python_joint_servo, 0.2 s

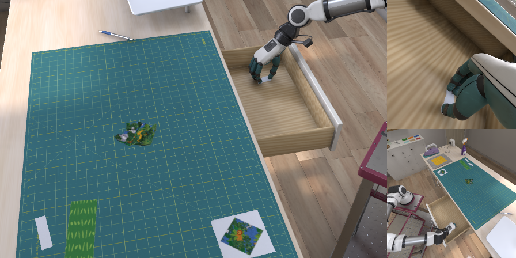R joints -22 -74 -112 96 -42 39 -55, 96 -680 797, 1 0 -100, 83 -56 1, 25, tips 14 28 124, 20 68 125, 4 68 125, -12 68 122. Camera 1279 -161 1832, -58 -40 -71, -56 83 -2
arm.servo_j([-0.377, -1.290, -1.963, 1.675, -0.736, 0.684, -0.962])
arm.gripper.move(0.025)
arm.move_thumb(0.014, 0.028, 0.124)
arm.move_index(0.020, 0.068, 0.125)
arm.move_middle(0.004, 0.068, 0.125)
arm.move_ring(-0.012, 0.068, 0.122)

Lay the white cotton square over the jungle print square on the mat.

arm.servo_j([-0.374, -1.309, -1.954, 1.680, -0.726, 0.706, -1.016])
arm.gripper.move(0.022)
arm.move_thumb(0.017, 0.031, 0.124)
arm.move_index(0.021, 0.068, 0.126)
